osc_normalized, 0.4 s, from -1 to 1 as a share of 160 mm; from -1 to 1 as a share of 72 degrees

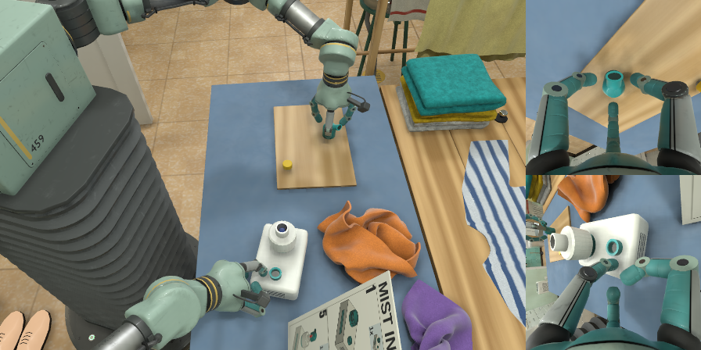R 518 -68 866, 38 65 -66, -33 -58 -75, 10, tips 0 0 147, 16 9 108, -16 9 108. L 567 397 848, 0 -1 -100, 7 -100 1, 55, tips 0 36 146, 31 -18 147, -31 -18 147. Base. Camera 663 -376 1636, -22 57 -79, 95 29 -6

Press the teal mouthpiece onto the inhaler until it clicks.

[0.001, 0.000, 0.004, 0.000, 0.000, 0.000, 0.82, 0.000, 0.000, 0.000, 0.000, 0.000, 0.000, 0.000, 0.000, 0.000, 0.002, 0.000, -0.048, 0.000, 0.000, 0.000, 0.21, 0.000, 0.000, 0.000, 0.000, 0.000, 0.000, 0.000, 0.000, 0.000, 0.000, 0.000, 0.000]
